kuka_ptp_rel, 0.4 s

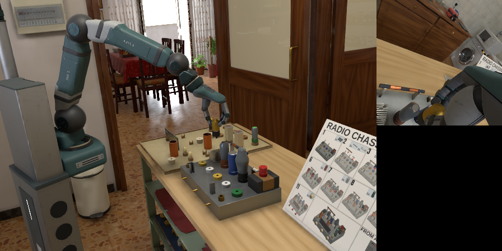R joints 57 13 106 25 0, 372 -459 1044, 0 0 -100, 54 -84 0, 17, tips 15 29 124, 21 61 125, 4 63 125. Torso joints 582. Base. Camera -462 -1239 1422, 64 70 -32, 72 -69 -8

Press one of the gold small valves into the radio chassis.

PTP_REL {A1 6.37, A2 4.33, A3 0.70, A4 -4.94, A5 -0.09}
GRIP(2.5)
